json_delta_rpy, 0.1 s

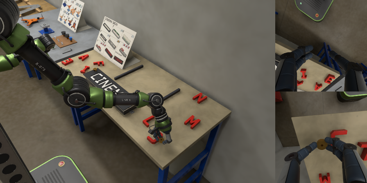R 532 -540 61, 1 0 -100, -1 100 0, 19, tips 0 -18 144, 12 18 145, -12 19 146. L 309 308 141, 1 1 -100, -46 89 0, 43, tips 0 30 145, 12 -30 146, -12 -30 147. Base. Camera -8 -993 961, 49 59 -64, 76 -65 0

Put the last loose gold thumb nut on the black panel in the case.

{"right": {"position": {"x": 4.4, "y": 23.6, "z": 9.3}, "rotation": {"roll": -0.1, "pitch": 0.0, "yaw": 5.6}, "grip": 0.03, "thumb": {"thumb_x": 0.0, "thumb_y": 2.0, "thumb_z": -1.0}, "index": {"index_x": 0.0, "index_y": -1.1, "index_z": 0.0}, "middle": {"middle_x": 0.0, "middle_y": -2.0, "middle_z": 0.0}}, "left": {"grip": 0.35}}
